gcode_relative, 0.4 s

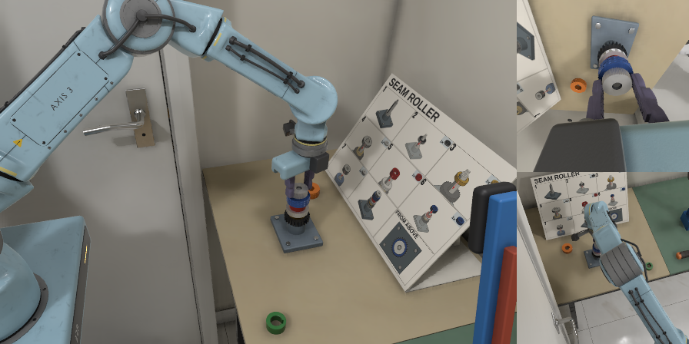R 646 130 132, 0 0 -100, -94 -34 0, 37. Base. Camera 384 -504 668, 20 78 -60, 97 -24 0

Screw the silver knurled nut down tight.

G91 G1 X1.7 Y-6.0 Z-1.0 A-0.4 B0.2 C-16.7 S0.0
